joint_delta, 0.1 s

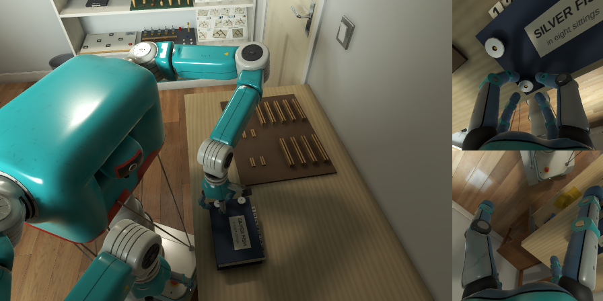R joints 68 69 -53 137 94 -96 54, 321 -240 899, -1 -2 -100, 88 48 -2, 126, tips 0 -72 123, 95 0 110, 0 72 123, -95 0 110. L joints 96 33 -91 113 90 -72 -131, 352 48 824, 0 0 -100, 65 -76 0, 40, tips 0 26 123, 26 0 123, 0 -27 124, -27 0 123. Torso joints 363. Base. Camera 526 -369 1549, -22 64 -74, 94 33 0

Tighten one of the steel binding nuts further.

R500500500500500500500500t500501500i501500499m500499500r498500498 L510512513499520489496501t500501500i500500500m500501500r499500499 B500500500
